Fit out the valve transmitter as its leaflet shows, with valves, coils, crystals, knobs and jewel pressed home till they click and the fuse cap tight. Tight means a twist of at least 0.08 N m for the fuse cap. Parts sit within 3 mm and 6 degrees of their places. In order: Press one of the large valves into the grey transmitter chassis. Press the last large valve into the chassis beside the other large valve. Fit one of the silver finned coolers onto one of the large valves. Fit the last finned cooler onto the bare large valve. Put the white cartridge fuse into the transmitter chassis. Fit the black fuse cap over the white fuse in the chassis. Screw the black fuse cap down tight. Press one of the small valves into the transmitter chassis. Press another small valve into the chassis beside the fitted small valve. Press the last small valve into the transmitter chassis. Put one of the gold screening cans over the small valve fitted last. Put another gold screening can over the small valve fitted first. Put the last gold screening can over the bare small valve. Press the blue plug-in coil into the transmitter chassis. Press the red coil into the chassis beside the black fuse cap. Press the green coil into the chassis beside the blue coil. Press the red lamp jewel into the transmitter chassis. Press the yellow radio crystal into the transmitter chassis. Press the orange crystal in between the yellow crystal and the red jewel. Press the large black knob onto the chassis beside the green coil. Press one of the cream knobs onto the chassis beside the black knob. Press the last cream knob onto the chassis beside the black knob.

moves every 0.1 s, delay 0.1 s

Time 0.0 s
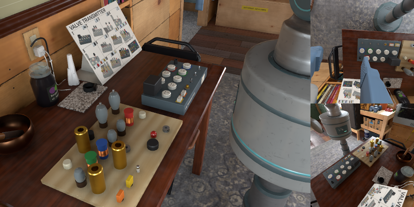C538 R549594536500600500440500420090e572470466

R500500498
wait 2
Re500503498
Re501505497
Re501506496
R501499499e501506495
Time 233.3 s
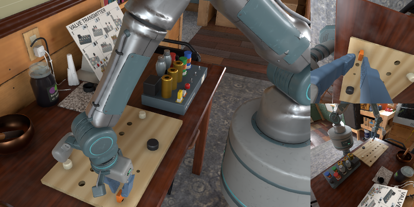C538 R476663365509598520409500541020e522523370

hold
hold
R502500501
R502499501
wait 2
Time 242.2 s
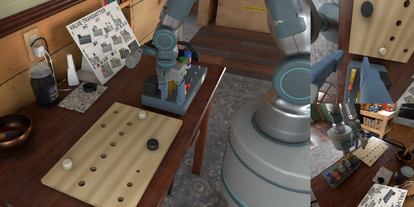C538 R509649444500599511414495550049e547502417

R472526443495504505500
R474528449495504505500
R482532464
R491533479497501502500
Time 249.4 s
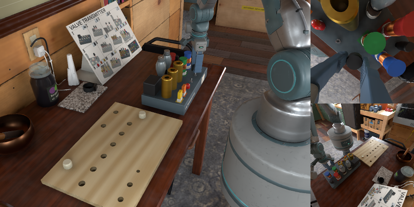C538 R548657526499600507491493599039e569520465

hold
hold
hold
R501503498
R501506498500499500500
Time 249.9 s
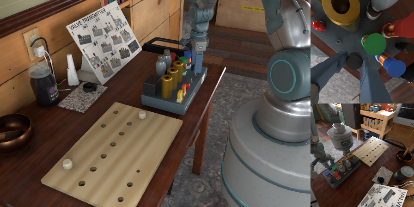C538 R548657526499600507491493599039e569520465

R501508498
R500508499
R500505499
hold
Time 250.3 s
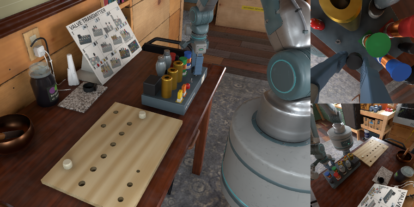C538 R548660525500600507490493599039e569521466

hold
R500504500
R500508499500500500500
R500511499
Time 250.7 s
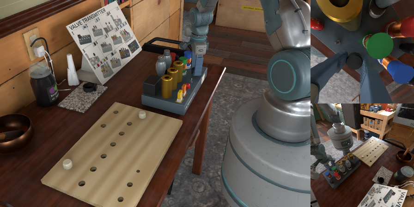C538 R548662525500600506490494599039e568522467

R500509499
R500506499
hold
hold
R500504500500500500500
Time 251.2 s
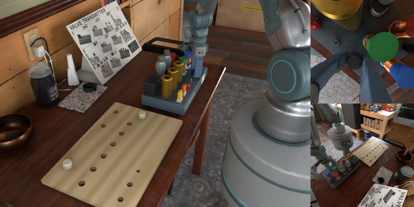C538 R548663525500600506490494599039e568523468

R500503501500500500514
R500503501500500500508
hold
hold
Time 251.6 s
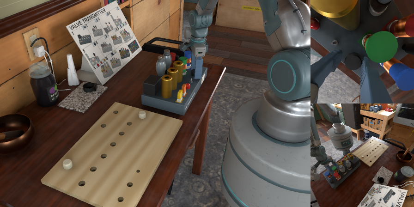C538 R548664526500600505490495599048e568524469

R500497498
R500485499
R500471499
R498456498
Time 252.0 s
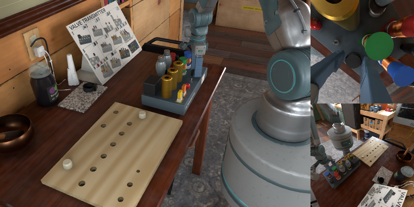C538 R548658526500600506490494599048e569520465

R493450492500499500500
R483453479500498500500
R473464464500496500488
R465480454500495500500
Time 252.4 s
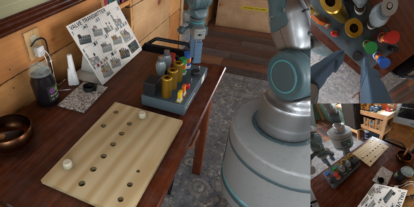C538 R542639518499600506487494599046e569509452

R461493451500495500500
R459502452500495500500
R457505454500495500500
R457504453500494500500
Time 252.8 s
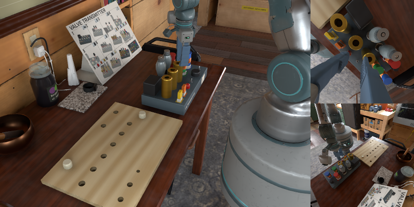C538 R525638500499600507480493598036e562505441

R457503452500494501500
R459501450500494501500
R459501450499495501500
R458504451499495501500
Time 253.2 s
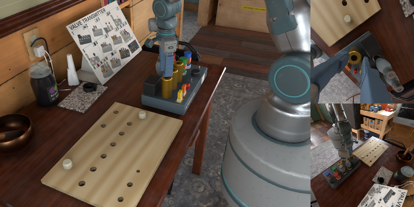C538 R507638480499600508472492596036e555503432

R457510454499495501500
R461522456500495501500
R467533461500495501500
R480546475
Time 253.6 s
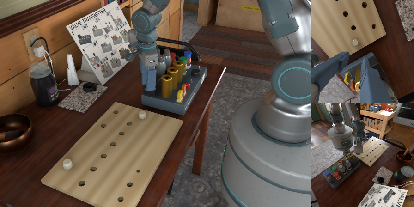C538 R491646462498600508465491593036e543508426

R491553490
R498551499
R500541500499500501500
R501523500
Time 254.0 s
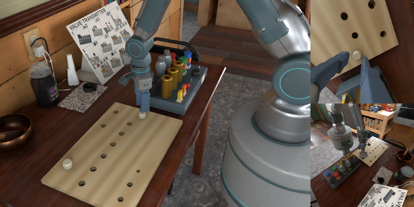C538 R488665460498600507465492593036e531519432

R501509500
hold
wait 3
R501500500
R501500501
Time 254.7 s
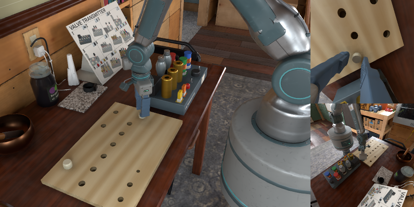C538 R489667460497600507465492593036e530520432

hold
hold
hold
R500506500
R500511500
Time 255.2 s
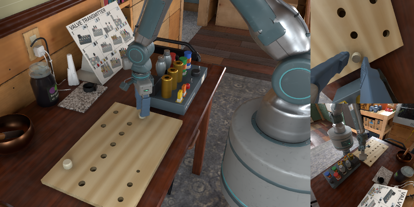C538 R489667460497600507465492593036e530521433

R500514501
R501513500
R502509499
R503505497
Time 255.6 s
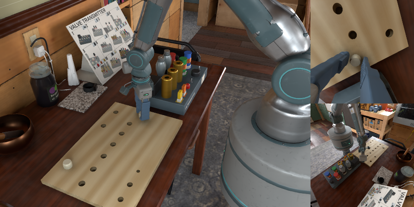C538 R488672460497600507465492593036e527524434

hold
hold
hold
R500500500500500500465
hold
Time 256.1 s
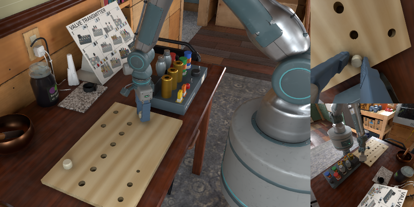C538 R489673460497600507465492593036e527524434

hold
R501501500
hold
hold
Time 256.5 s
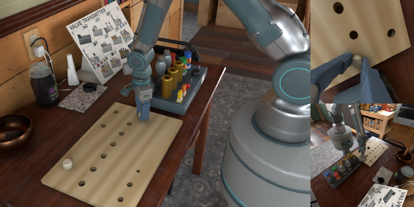C538 R489673460497600507465492593027e527524434

R501499500
R501496499
R501491499
R501488500
R501489500
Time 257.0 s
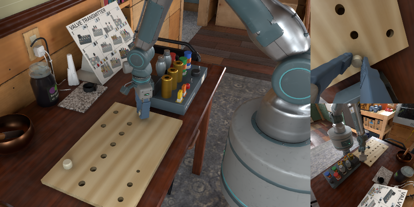C538 R489669460497600507465492593027e529522433

R501495500
hold
hold
R500485500
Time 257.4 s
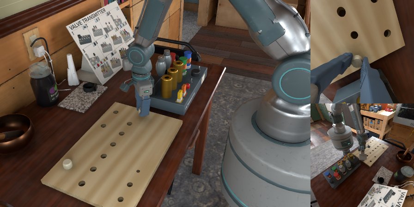C538 R489668460497600507465492593027e530521433

R500468501
R501451501
R505445504
R519449516500499500500
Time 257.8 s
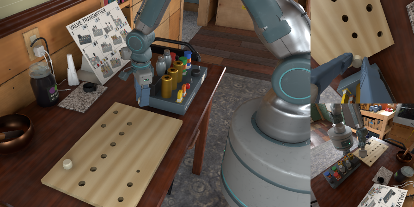C538 R489650461497600507465492593027e540510427

R535460530500498499500
R548475542500498499500
R552485547500498499500
R553493547500498499500
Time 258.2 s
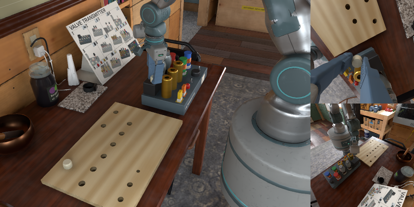C538 R506638476497600507462492592027e555503430

R551495546501498499500
R550496548501498499500
R549498550501498499500
R550504550501498499500
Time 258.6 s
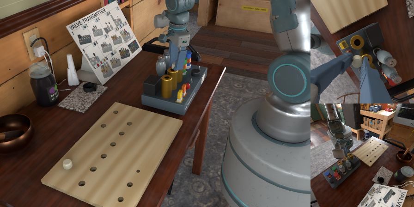C538 R526635495496600507459493591027e565502438

R548513545501498499500
R535533532
R519551518501499499500
R507553507
